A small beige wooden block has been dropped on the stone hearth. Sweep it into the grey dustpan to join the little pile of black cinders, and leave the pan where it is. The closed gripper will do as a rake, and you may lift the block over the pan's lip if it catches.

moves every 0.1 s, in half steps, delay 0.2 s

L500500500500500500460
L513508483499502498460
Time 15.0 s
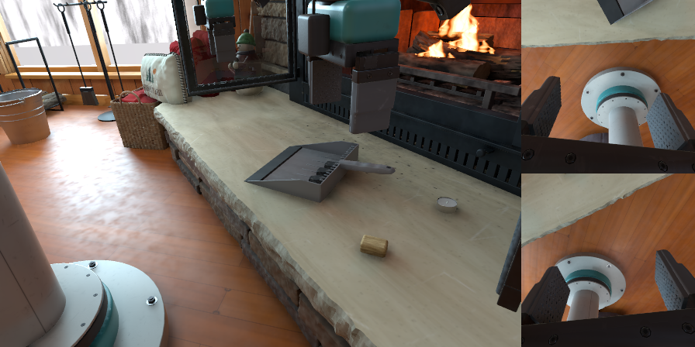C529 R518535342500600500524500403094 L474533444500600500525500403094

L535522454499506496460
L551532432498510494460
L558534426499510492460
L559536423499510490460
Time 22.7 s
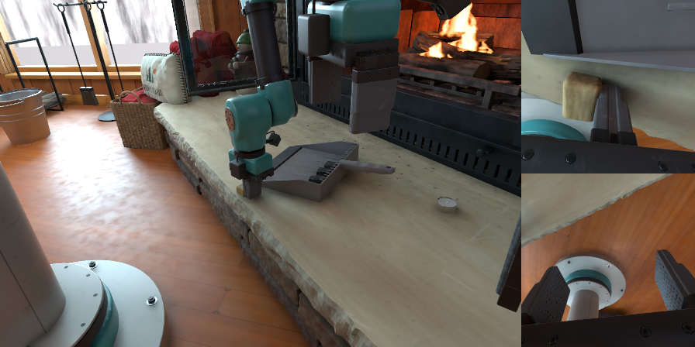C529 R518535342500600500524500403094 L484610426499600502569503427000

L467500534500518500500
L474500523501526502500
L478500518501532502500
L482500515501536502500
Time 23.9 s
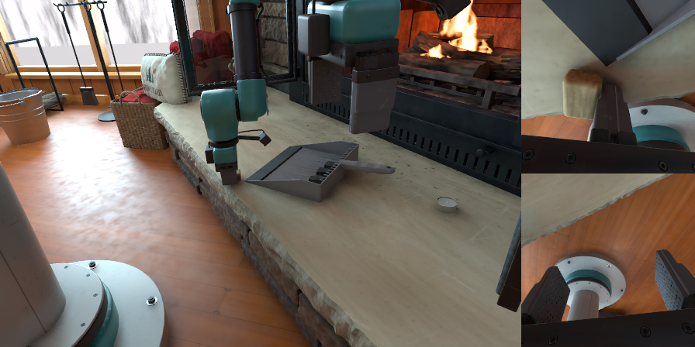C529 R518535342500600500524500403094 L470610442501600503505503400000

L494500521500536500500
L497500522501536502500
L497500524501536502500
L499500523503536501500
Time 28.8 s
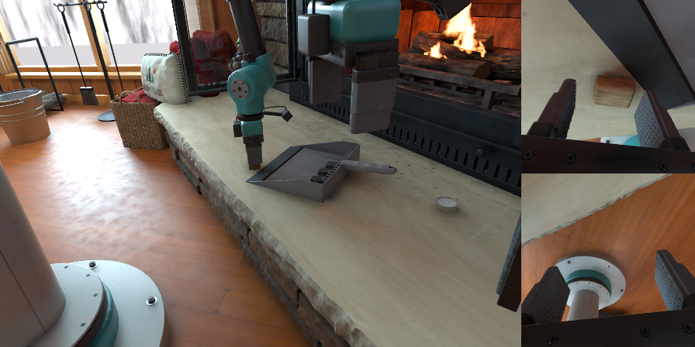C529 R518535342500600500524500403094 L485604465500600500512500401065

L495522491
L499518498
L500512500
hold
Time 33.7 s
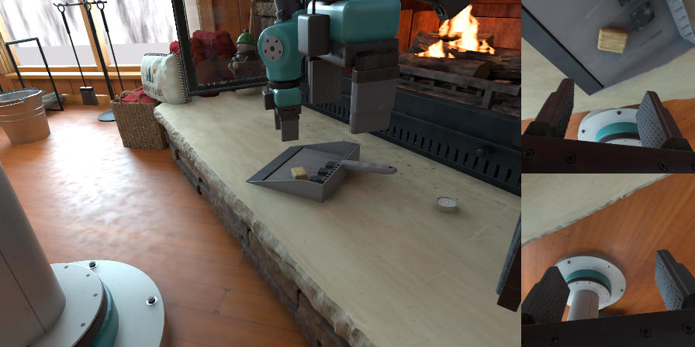C529 R518535342500600500524500403094 L506577442501600499515499401073

L461464496
L485488499
hold
hold
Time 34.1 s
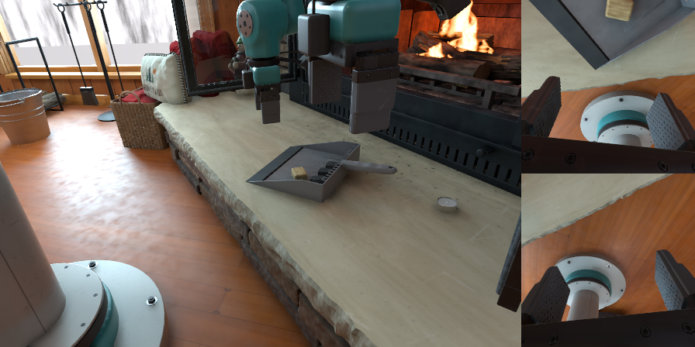C529 R518535342500600500524500403094 L496566441501600499515499401094

hold
hold
hold
hold
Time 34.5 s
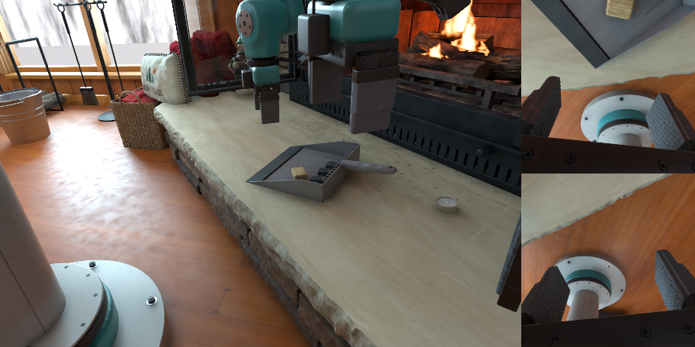C529 R518535342500600500524500403094 L496566441500600499515499401094

hold
hold
hold
hold
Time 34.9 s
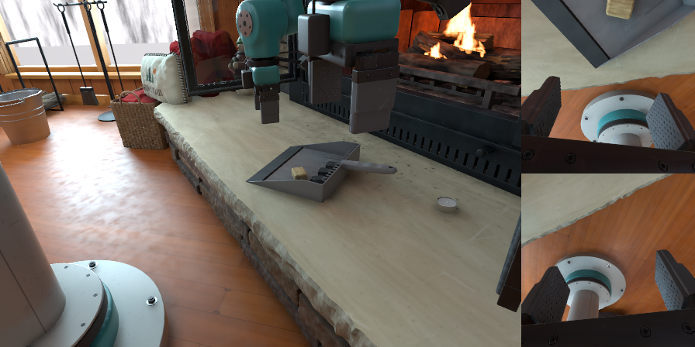C529 R518535342500600500524500403094 L496566441500600499515499401094

hold
hold
hold
hold
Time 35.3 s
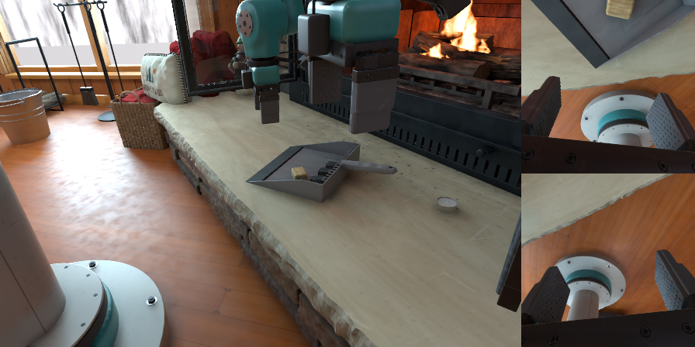C529 R518535342500600500524500403094 L496566441500600499515499401094

done
